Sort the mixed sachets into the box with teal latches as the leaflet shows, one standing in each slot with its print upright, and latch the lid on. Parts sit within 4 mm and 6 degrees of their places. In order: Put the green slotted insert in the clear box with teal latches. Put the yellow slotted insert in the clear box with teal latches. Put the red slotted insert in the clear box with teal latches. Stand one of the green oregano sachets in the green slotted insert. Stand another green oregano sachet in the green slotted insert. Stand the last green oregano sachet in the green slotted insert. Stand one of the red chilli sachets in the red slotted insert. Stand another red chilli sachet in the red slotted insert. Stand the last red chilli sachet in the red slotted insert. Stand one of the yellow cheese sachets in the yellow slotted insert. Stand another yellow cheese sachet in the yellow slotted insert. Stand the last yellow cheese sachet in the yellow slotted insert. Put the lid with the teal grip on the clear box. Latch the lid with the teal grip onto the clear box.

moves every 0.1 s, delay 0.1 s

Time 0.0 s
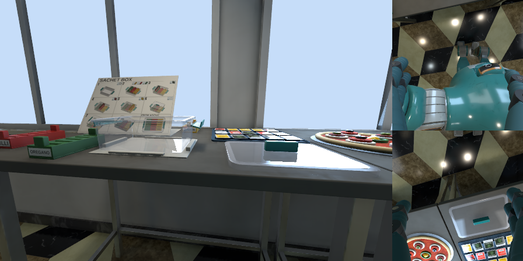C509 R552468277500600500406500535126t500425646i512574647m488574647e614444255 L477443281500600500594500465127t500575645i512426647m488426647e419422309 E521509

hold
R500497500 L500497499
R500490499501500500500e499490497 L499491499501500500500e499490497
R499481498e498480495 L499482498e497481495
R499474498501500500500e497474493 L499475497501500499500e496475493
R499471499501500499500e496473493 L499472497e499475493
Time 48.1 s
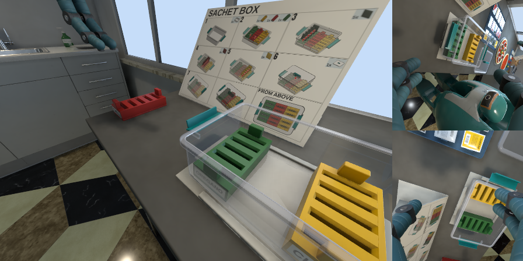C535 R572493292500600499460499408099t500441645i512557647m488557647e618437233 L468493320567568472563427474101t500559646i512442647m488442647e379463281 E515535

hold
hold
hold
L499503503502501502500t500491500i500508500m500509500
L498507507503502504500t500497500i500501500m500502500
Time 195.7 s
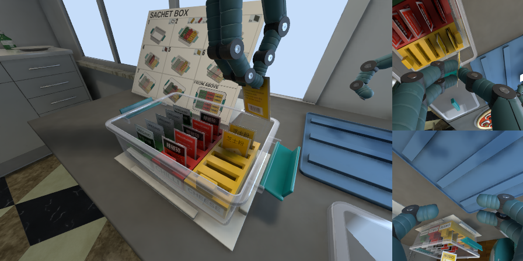C535 R580527309463593501530513406046t500468630i512531631m488531631e621460237 L517511300527596499584477549000t500508645i512493646m488493646e427443302 E515535

R554519498504476485500 L492500487495475518500
R552517499504477485500 L494503490496479515500
R547516499504478486500 L495508492497485512500
R538513500503482488500 L497516495498491507500
R531510500503486491500 L499522498499496503500
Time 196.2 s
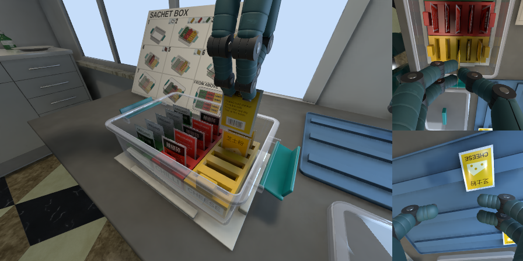C535 R610538309491600498572505431047t500467630i512531631m488531631e621461237 L512513293497600496559505581000t500508645i512493646m488493646e441437301 E515535

R521508500502490494500 L499523499e504509502
R514506500501494496500 L500519499e503507502
R506502500501497497500 L500510500e501504501
Le500502501
R500498501
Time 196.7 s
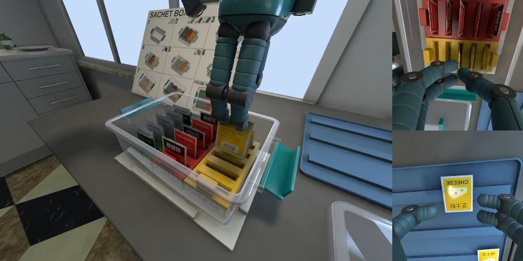C535 R619541309500600500581500442047t500467630i512531631m488531631e621463237 L512522293496600495557507582000t500508645i512493646m488493646e443441302 E515535

hold
R500501500 L500501500
R500508500 L499506500500501499500
R500515500 L499511500501501498500
R500517500 L499513501
R500515500 L499512501
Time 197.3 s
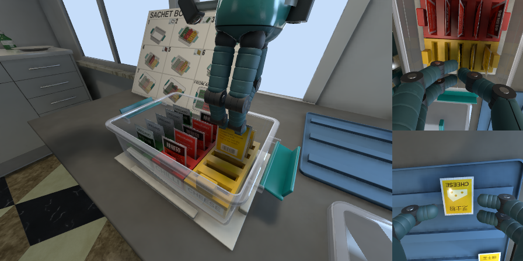C535 R619544309500600500581500442047t500467630i512531631m488531631e621464237 L512524293498600496558505581000t500508645i512493646m488493646e443442303 E515535

R500514500 L499512500
R500511500 L499512500
R500507499 L500512500
Rt500503500i500496500m500496500 L500511499t500494497i500504498m500505498
R500502500t500504500i500495500m500495500 Lt500498499i500502499m500502499
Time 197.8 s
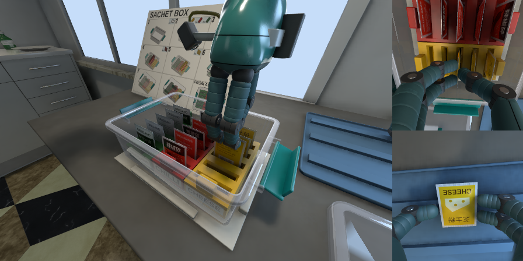C535 R619550309500600500581500442047t500467630i512531630m488531630e621467238 L512531293498600496558504582000t500508645i512493646m488493646e443446304 E515535

R500502500i500495500 L500502500t500501500i500499500m500499500
Rt500503500i500498500m500499500 Lt500502500i500498500m500498500
Rt500503499m500499500 Lt500503500i500497500m500497500
Rt500504498i500498499m500498499
Rt500504499 Li500498500m500497500
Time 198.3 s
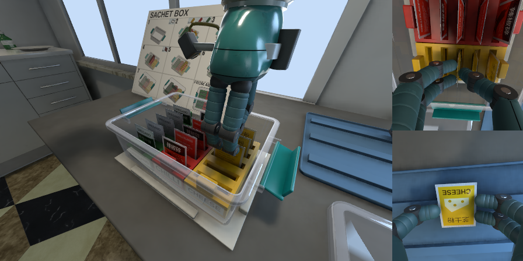C535 R619550309500600500581500442041t500470630i512528630m488528630e621467238 L512533293498600496558504582003t500510645i512491646m488491646e444447304 E515535

Lt500501500
R500501499 L501498500t500503500i500497500m500496500
R500494499 L501491500t500503500i500497500
R499486500 L501483500500501500500
R494480501500503502500 L501473501501503498500
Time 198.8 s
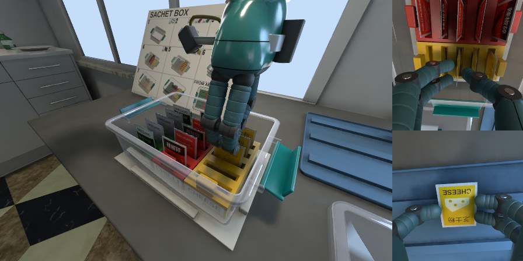C535 R619548308500600500581500442039t500472629i512528630m488528630e621467237 L512530293498600496558504581011t500514645i512487646m488486646e443446304 E515535

R486481500499506504500 L501469504501507495500
R474484501498511507500 L502476508502514490500
R463487502497516510500e497494505 L504487512504520486500
R452487502496520513500e497494505 L505492514504522484500
R445484502496524515500 L506491515505523483500
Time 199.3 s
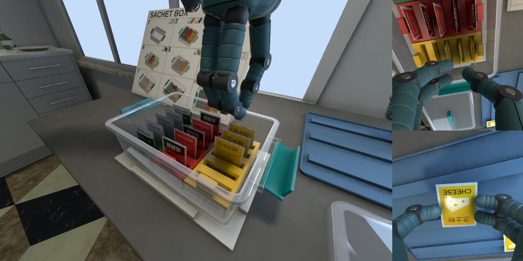C535 R606539309488599498568507427039t500472629i512528630m488528630e621463238 L514518297514599499575490565012t500515645i512486646m488486646e435442303 E515535

R441483502495525516500 L506492514505524483500
R441482502496526516500 L506492514505524483500e473512498
R440482502496526516500 L506492515505524483500
R440482501496526517500 L507491515505524483500
R440484501495526517500 L506493515504523483500
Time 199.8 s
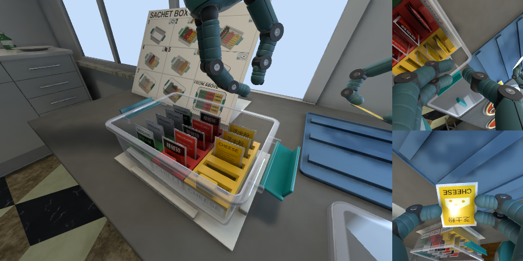C535 R574530310460592503524514404039t500472629i512528630m488528630e620461239 L518514304543590495588460526012t500515645i512486646m488486646e420448302 E515535

R441483501495526516500 L506493515504523483500
R442483501496525516500e499494501 L506493515505524483500
R446484500496524515500 L507493514505523484500
R454487500497520513500 L506494513504520486500
R463489501497516511500 L505495510503516488500
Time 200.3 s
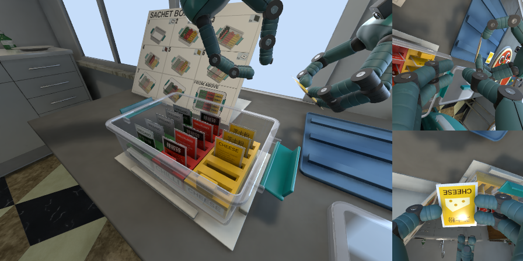C535 R542521310441579519476505403038t500472629i512528630m488528630e620459239 L522509312563575479574434487012t500515645i512486646m488486646e413462302 E515535

R474493501498512508500 L504497507502512491500
R483496500499507504500 L503498504502508494500
R492498500500503502500 L501499502
hold
hold
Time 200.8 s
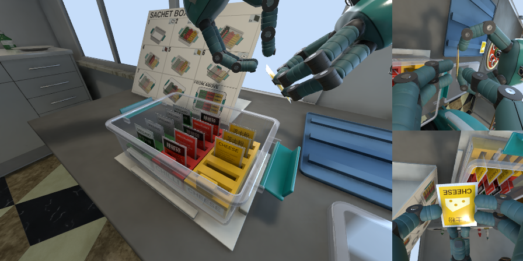C535 R532518311437573527461500408038t500472629i512528630m488528630e618457241 L523508315567568471563427474012t500515645i512486646m488486646e415469302 E515535

L504504498
L507507496
L507508495501500500500
L506506497
L504505498
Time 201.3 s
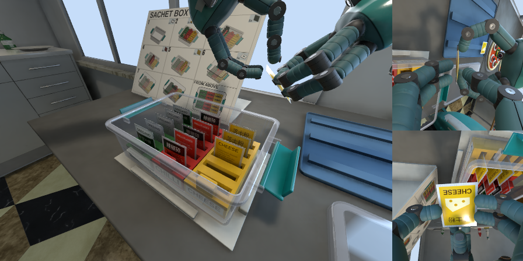C535 R532518311437573527461500408038t500472629i512528630m488528630e618457241 L525510313567568472563427473012t500515645i512486646m488486646e416470303 E515535

L502503499t500497500i500503500m500504500
L501501499t500496500i500504500m500505500
L501501500t500496500i500504500
Lt500496500i500504500m500505500
Lt500496500i500504500m500505500
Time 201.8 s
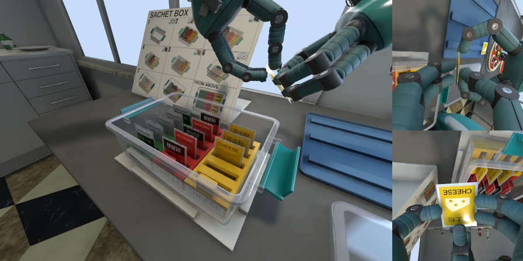C535 R532518311437573527461500408038t500472629i512528630m488528630e618457241 L526511313567569472563427473005t500511645i512489646m488490647e417471303 E515535

Lt500496500i500504500m500505500
Lt500500501i500502500m500501500
L500499500t500497498i500502499m500503498
R500499500i500498500m500498500 Lt500493496i500504498m500505497
Rt500501500i500500501m500500501 Lt500491495i500506497m500507496
R500499500t500496501i500503502m500503502 L501499500m500507497
Rt500494502i500505502m500505502
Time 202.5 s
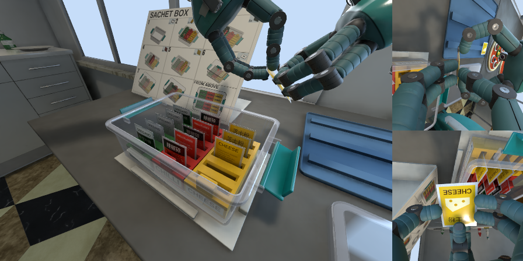C535 R532518311437573527461500408038t500472629i512527630m488528630e618457241 L526511313567569472563427473000t500508645i512493646m488493646e417471303 E515535

Rt500493502i500505502m500505502 L500499500t500492497
Rt500496501m500504501
Ri500502500m500502500
hold
L500499500
R500499500
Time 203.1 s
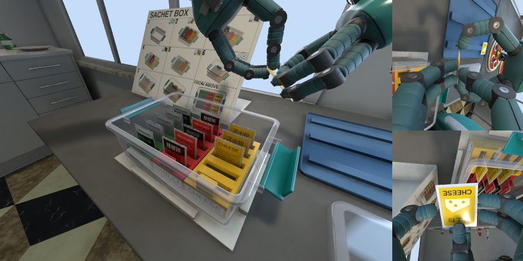C535 R532517311437573527461500408051t500466631i512533632m488533632e618457241 L527511313567569472563427473000t500508645i512493646m488493646e417471303 E515535

R501498499 L500499499500499501500
R506493497 L499500498499497502500
R512489494499502500500t500502499m500499500 L497500496499495504500
R519492489496507499500t500503499i500498500m500498500 L495499493498491507500
R524500485493513498500t500501499i500499500m500499500 L493499490497486510500
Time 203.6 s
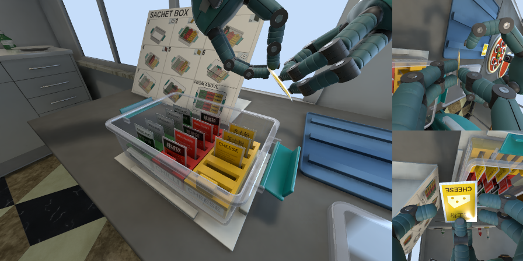C535 R535515309438573527460500408050t500466631i512533632m488533632e619456239 L526511312566570474566429476000t500508645i512493646m488493646e416469303 E515535

R531508481491519497500t500502500i500498500m500498500 L491499486496480514500
R536513478489524497500t500503499i500497499m500497499 L489499483495476517500
R538515476487527497500t500505499i500496499m500496499 L488499481495474519500
R538516475486527497500 L487500480494473520500e515461497
R538515475486528496500t500497500i500501499m500501499 L488499480494472520500
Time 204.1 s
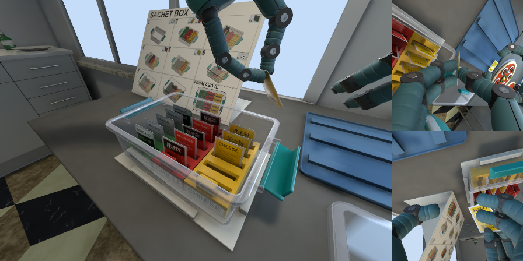C535 R552519299453581534430488430043t500470630i512530632m488530632e625448225 L521511305552585490585449510000t500508645i512493646m488493646e416453302 E515535

R538515475486528496500 L488499481494472521500
R538516475486528496500 L488500480494472521500
R539516475486528496500 L489500481494472520500
R539516475486528496500m500501500e503496483 L489500482494473519500
R539516476486528496500e503498485 L489500484495475518500
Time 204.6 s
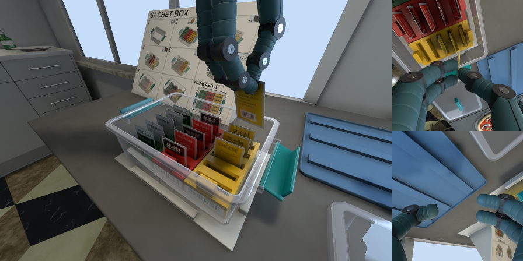C535 R573528286476592530404482478046t500468630i512531631m488531631e628446212 L513511294520598499580484558000t500508645i512493646m488493646e429438301 E515535

R539515476486527496500e502498487 L491503487496480515500
R540515476486527496500 L494508490497485511500
R539514478487527496500 L497516494498491506500
R536515478487526497500 L498523497499496503500
R531512481489522497500 L499523500
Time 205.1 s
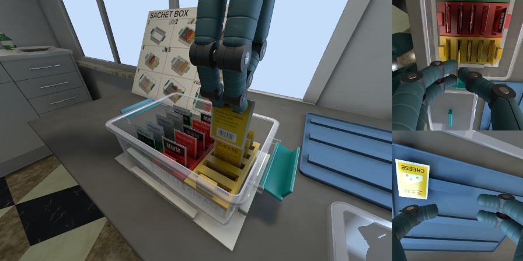C535 R595536273494599514406490532047t500467630i512531631m488531631e630445205 L509515288497600495558505581000t500508645i512493646m488493646e439435300 E515535

R524509485492517497500 L500518501
R517507490494512498500 L500511500
R511505494496508499500
hold
R501501499
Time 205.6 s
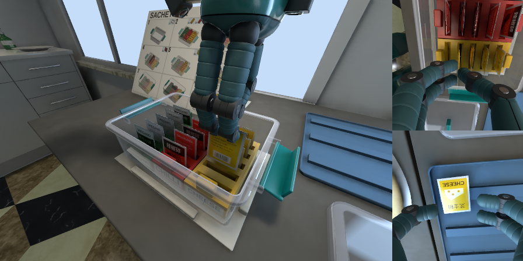C535 R607541265500600500419500559047t500467630i512531631m488531631e630446204 L509522288496600495557506582000t500508645i512493646m488493646e441439302 E515535

R500500500
hold
R500500500
R500504500500498500500 L499504501500501499500
R500509500500497500500 L499508501
R501512501500496500500 L499510500
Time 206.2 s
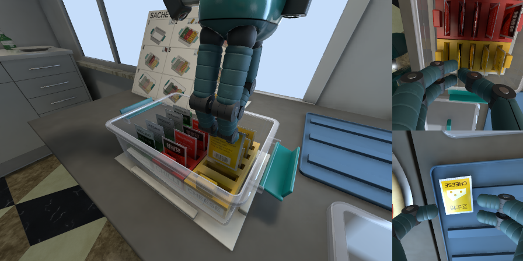C535 R608542265500600500419500558047t500467630i512531631m488531631e630447204 L508524288497600495558506581000t500508645i512493646m488493646e441439302 E515535

R501513501500495500500 L500510499501500499500
R501512501500496500500 L500510499
R500511500500498500500 L499510500
R500510500 L499510500e503503501
R500509500 L500511499e504503501
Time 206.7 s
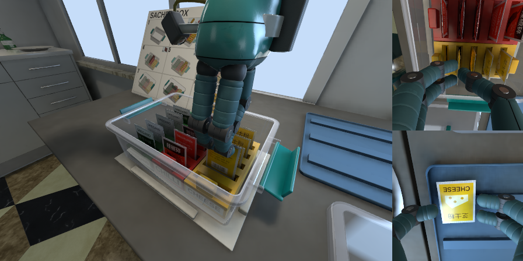C535 R608549265500600500415500553047t500467630i512531631m488531631e630449207 L508529288498600496558505581000t500508645i512493646m488493646e441442303 E515535

L500510499
R500502500t500503500i500496501m500496501 L500508499t500494497i500505498m500505498
Rt500499500i500495500 Lt500498499i500502499m500502499
R501502500m500495500 Lt500501500i500499500m500499500
Ri500495500m500495500 Lt500502500i500498500m500498500
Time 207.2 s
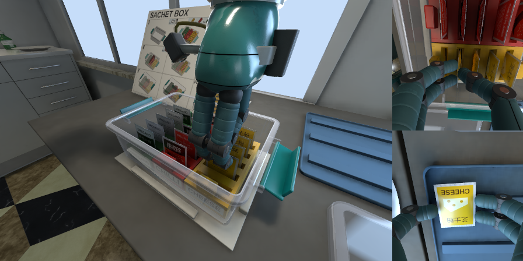C535 R608550266500600500415500553044t500467630i512527630m488528630e631450208 L508533287498600496558504581000t500509645i512492646m488493646e442444303 E515535

Rt500501500i500500501m500500501 L500500500t500503500i500497500m500497500
Rt500504499i500499500m500499500
Lt500502500i500498500m500497500
Rt500504499i500498500
R500500500m500498500 L500499501t500503500i500497500m500496500
R500493500 L500491501t500503500i500497500m500497500
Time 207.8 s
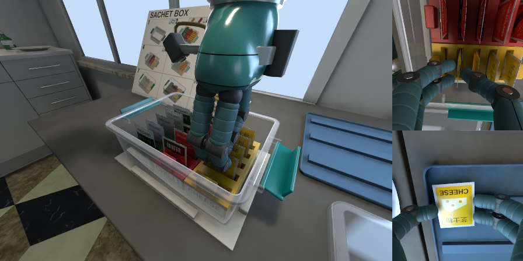C535 R608550266500600500415500553042t500467629i512526630m488527630e630450208 L508533287498600496558504581006t500512645i512489646m488489646e442444303 E515535

R499486500500499500500e499490495 L501482501500501500500
R495482503502497500500t500504499i500496499m500496499 L501473502500503498500
R488482506503493501500 L502469505501507495500
R479485512506487502500 L505476510503514490500
R472488517509482503500t500505498i500496499 L507486514504520486500
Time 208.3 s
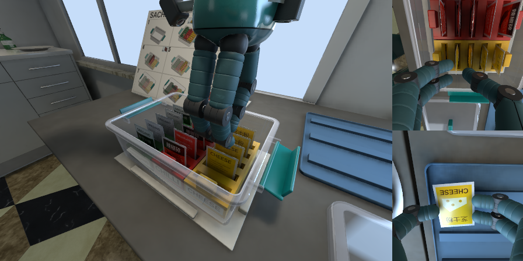C535 R606544266500600502414499550039t500469629i512525630m488525630e630447206 L508524288500600496561503579012t500515645i512486646m488486646e438438302 E515535

R464488522511477503500 L508491517504522484500
R458485525513474504500t500506498i500495499m500495499 L508491518504523483500
R455484527514472505500 L508492518505524483500
R456485526514471505500t500507498i500494498m500494498 L508492517505524483500e474513499
R456486526514471505500e496499518 L509492518505523483500e476515499
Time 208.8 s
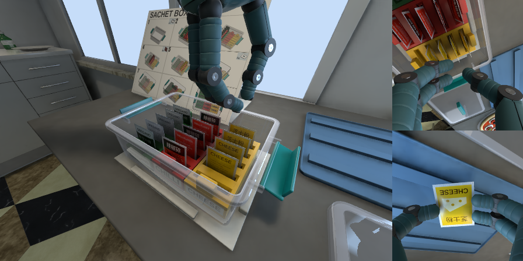C535 R586536279488597521401486506038t500469630i512524631m488525631e629446210 L513516297529596499585475547012t500515645i512486646m488486646e424443302 E515535

R456486527515472505500e495499520 L510493518505523483500e479520499
R456485527515472505500 L509493519505524483500e482524500
R456485527514472505500 L508492519505524483500
R456486527514472505500 L508494519504524483500
R456484528514472505500 L509493518505523483500
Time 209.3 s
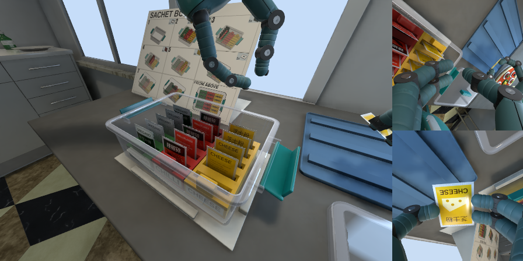C535 R561528293465588532414484451038t500469630i512524631m488525631e626447222 L519511307554583488584446506012t500515645i512486646m488486646e414454302 E515535

R457485528514472504500 L508494516504520485500
R460487526514474504500 L506495512504516488500
R466489523512477504500 L504497508503511492500
R472491518509482503500 L503498505502507495500
R480494512507487502500 L502499503500504497500
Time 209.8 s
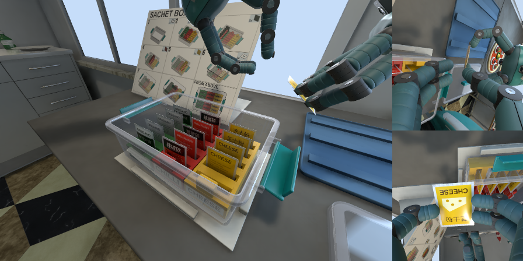C535 R540521306444577530445494416038t500469630i512524631m488525631e620454237 L522508314566570474567429477012t500515645i512486646m488486646e414466302 E515535

R488496508505492502500
R495498504
hold
R500500500500500500500
hold
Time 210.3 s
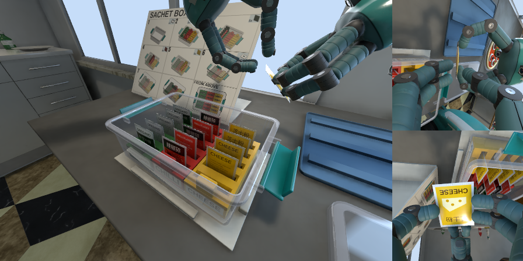C535 R532518311437573527461500408038t500469630i512524631m488525631e618458241 L523508315567568471563427474012t500515645i512486646m488486646e415468303 E515535

hold
L504503499501499500500
L508506497502498500500
L508508497
L506507498501499500500
L504505499
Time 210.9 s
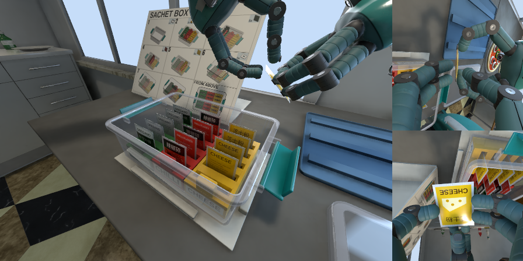C535 R532518311437573527461500408038t500469630i512524631m488525631e618458241 L526510314568569474563427474012t500515645i512486646m488486646e416468303 E515535

L503503499t500496500i500504500m500504500
L502502500m500505500
Lt500496500i500504500
Lt500496500i500505500m500505500
Lt500496500m500505500
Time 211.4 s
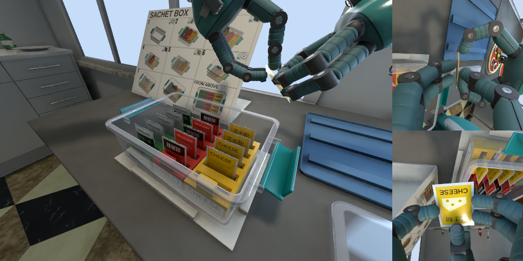C535 R532518311437573527461500408038t500469630i512524631m488525631e618458241 L527512314568569474564427474005t500511645i512490646m488490647e417469303 E515535

Lt500496500i500505500m500505500
Lt500499499i500501499m500501499
Lt500496498i500503498m500503498
R500499500t500508497m500494498 Lt500492496i500506497m500506497
Rt500505498i500498499m500497499 L501499500t500491496m500507497
R500499500t500501500i500504501m500504501 Li500506497
Rt500497501i500508501m500508501 L500499500
Rt500496502i500509502m500509502
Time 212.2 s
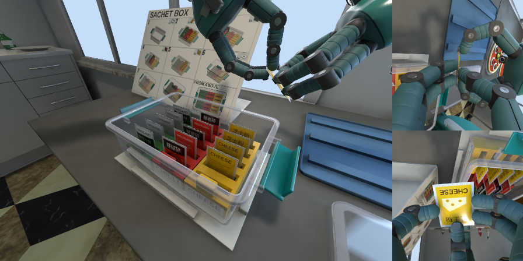C535 R532517311437573527461500408038t500470630i512525631m488525631e618458241 L527511314568569474564427474000t500508645i512493646m488493646e417469303 E515535

Rt500495501m500506501
hold
Rt500499500i500501500
hold
Rt500501500
R499499500 L500499500
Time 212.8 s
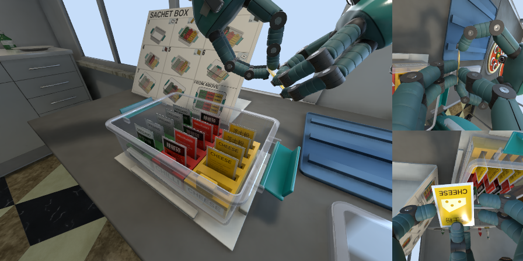C535 R532517311437573527461500408051t500465631i512533633m488534632e618458241 L527511314568569474564427474000t500508645i512493646m488493646e417469303 E515535

hold
R500498499 L500499499
R504495498 L499500498501503500500
R507492497500499500500t500498503i500504506m500504506 L497499496503506501500
R508491494502496499500t500493510i500512514m500512514 L495499493507511502500
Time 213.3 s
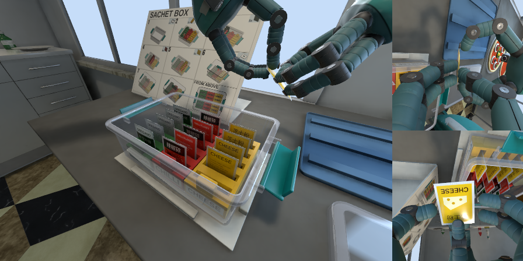C535 R533516310437573527461500408051t500466631i512533633m488534632e618457241 L527511313567569473563428471000t500508645i512493646m488493646e417469303 E515535

R507493491505492498500t500487513i500512512 L493500490510516503500
R503497488507487498500t500489510i500507507m500507507 L491500485513523504500
R499502487509483498500i500503502m500503502 L489500482515527505500
R496505486510481497500i500501501m500501501e502506497 L488499481517530506500
R495506486511480497500e501505499 L487499481517531506500
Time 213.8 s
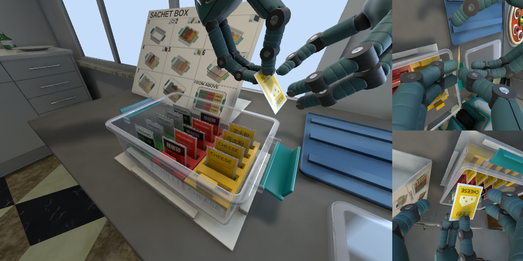C535 R535514305434572521482512402078t500452646i512547646m488547646e621458236 L521511306550580467549443435000t500508645i512493646m488493646e420466304 E515535

R495505485512479497500e501507499 L487498480517531506500e510483501
R495506484512479497500 L487500479517531506500e510483501
R495504484512479497500 L487499480518531505500
R495505485512479498500 L487500479517530506500
R495506485512479499500 L487499479517530506500
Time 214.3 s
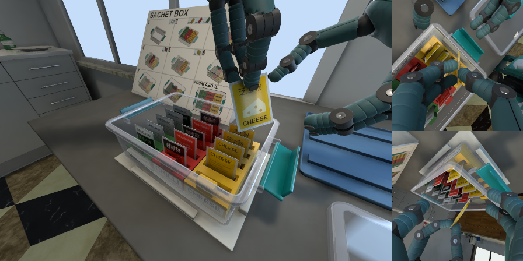C535 R532517296432572511520533408078t500452646i512547647m488547647e622462235 L514511295524594475505473404000t500508645i512493646m488493646e425458305 E515535

R496505485512479500500 L487499479518531505500
R496505485512479501500 L487500480517530505500
R495505485513479501500 L488500481516528505500
R495505486512481501500 L490502484513523505500
R496505487511482500500 L492506487510518504500e509491499
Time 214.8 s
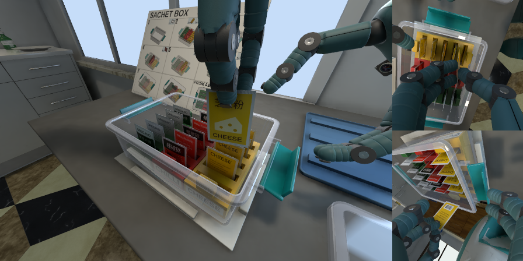C535 R529520288429570501551553432078t500452646i512547647m488547647e623468234 L507511285506600498455501411000t500508645i512493646m488493646e430451304 E515535

R497504489509485501500 L495515492506510502500
R497503491507488501500 L498523496502504501500
R498503494505492500500 L499525499
R499501497503495500500 L500520500
L500511500
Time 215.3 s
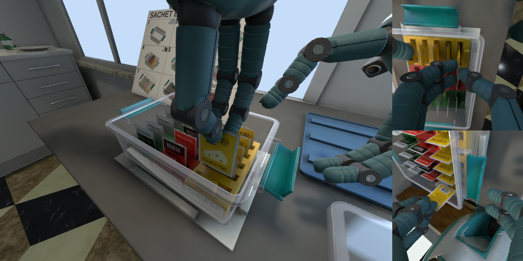C535 R528522283429570495564561453078t500452646i512547647m488547647e623472234 L505520282503600505443506418000t500508645i512493646m488493646e433453305 E515535

hold
R500500500500500500500
L500500500
L500501500
R502500499499502499500 L500505500500501501500
R504501499499504498500 L500510501500501502500
R507501498498507497500 L500512501
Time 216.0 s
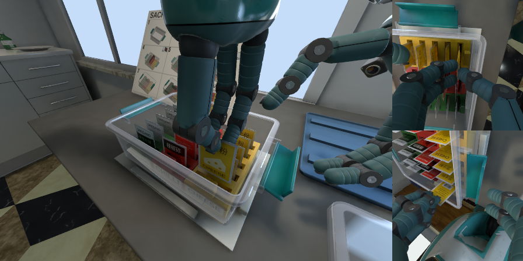C535 R528522282429570495564561454078t500452646i512547647m488547647e623472233 L505523282503600505443506418000t500508645i512493646m488493646e434455305 E515535

R510502496496510496500 L500511500500500501500
R513503496495513494500 L501511500499500501500
R516504495494515493500 L501512500
R518503495493518492500 L500512501499500501500i500505499m500507497
R519503494492519491500 L500509502499500501500t500494497i500504499m500505498
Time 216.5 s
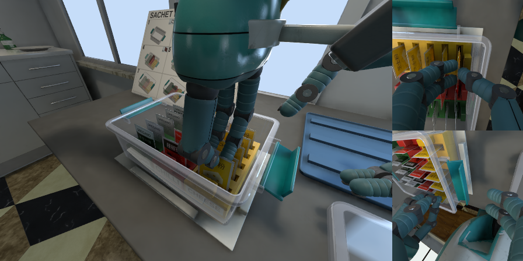C535 R534523281435576503558552437078t500452646i512547647m488547647e626466228 L505529282501600504442503419000t500508645i512493646m488493646e435459306 E515535

R520503493492520491500 L500505501t500498499i500502499m500502499
R520503493492520491500 L500500500t500501500i500500499m500499500
R520503494492520491500 L500491499t500502500i500498499m500498500
R520504494492520491500e501486493 L500482501500499499500t500503500i500497500m500497500
R520504494492520491500 L497475505500496498500t500504500i500496500m500496500
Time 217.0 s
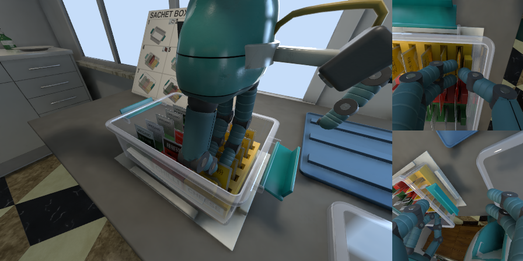C535 R545525278452587512537533413078t500452646i512547647m488547647e628458222 L505530282500600503442502419001t500510645i512492646m488491647e436460306 E515535

R520504494492520491500 L492473511498491496500t500504500i500496500m500495500
R520504494493519491500 L486482519495483495500t500511500i500488500m500488500
R519504494492519491500 L481493526492476494500t500519500i500480501m500481500
R519504494492520491500 L479498530491473493500t500525500i500475501m500476500e454503492
R520504494492520491500 L478498532490472492500t500526500i500473500m500474500
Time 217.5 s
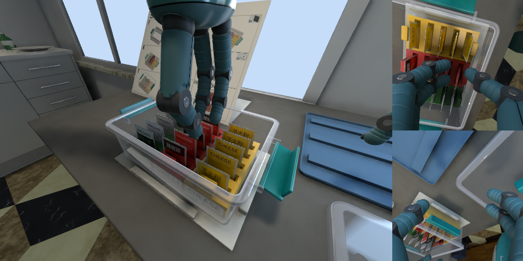C535 R556527275470594514510518402078t500452646i512547647m488547647e628454219 L501521288506600499458501409019t500518645i512483646m488483646e422456304 E515535

R520504494492520491500 L477497531490472492500i500482500m500481500
R520504495492520491500 L476497531490472492500
R518504496493518492500 L477498531490473493500
R516503496494516493500 L478498532488473494500
R513503497495513494500 L479497532486474496500
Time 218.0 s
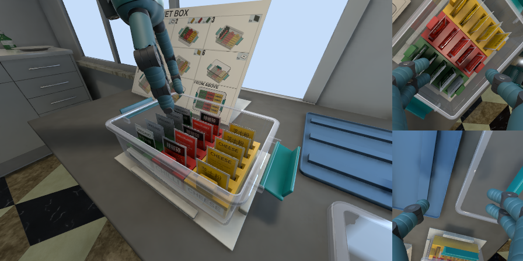C535 R568530272491599506472504404078t500452646i512547647m488547647e628453220 L488519306526596487513484402077t500547645i512454647m488454647e400458296 E515535

R511502497496510495500 L479497532484474497500i500499500
R507502498497507496500e498496504 L478498531483475497500
R504501499498505497500 L477499531483475497500
R502500500 L478499530483476497500
R501500500499501500500 L480499529484477497500
